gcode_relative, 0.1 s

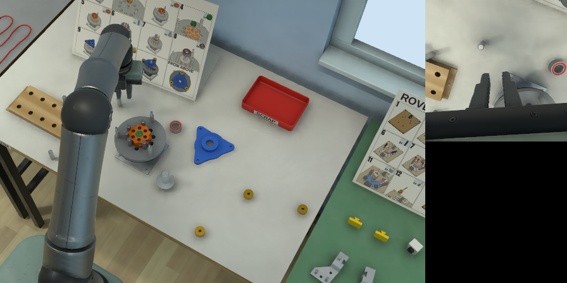R 557 217 935, 0 0 -100, 49 -87 0, 18. Base. Camera -184 -446 2303, 46 24 -86, 51 -86 3

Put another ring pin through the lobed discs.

G91 G1 X5.4 Y11.2 Z-11.2
